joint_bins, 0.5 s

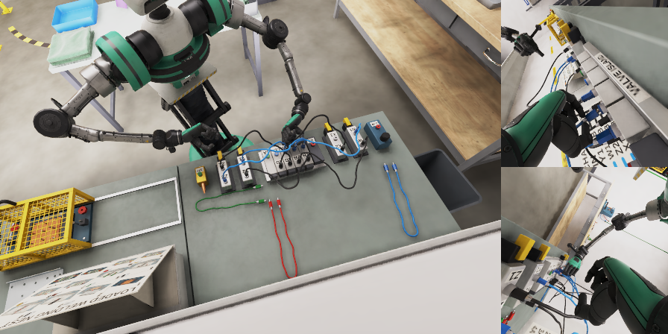R joints 4 87 -43 135 40 13 -67, 370 -127 181, 91 33 -26, -35 94 0, 12, tips 17 28 107, 17 66 108, 6 43 74, -10 40 66, -21 39 59. L joints 49 45 -73 72 -4 39 -25, 592 115 104, 88 -45 -14, 45 89 -1, 2, tips 17 -34 107, 18 -60 108, 7 -43 74, -10 -40 66, -21 -39 60. Torso joints 334. Base. Camera 900 -344 992, -38 26 -89, 69 71 -9

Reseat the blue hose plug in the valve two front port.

128 128 128 128 128 128 128 30 128 128 128 128 128 128 128 128 128 128 128 128 128 128 128 128 128 128 128 128 128 128 0 128 124 128 128 132 128 128 128 128 128 128 128 128 128 128 128 128 128 128
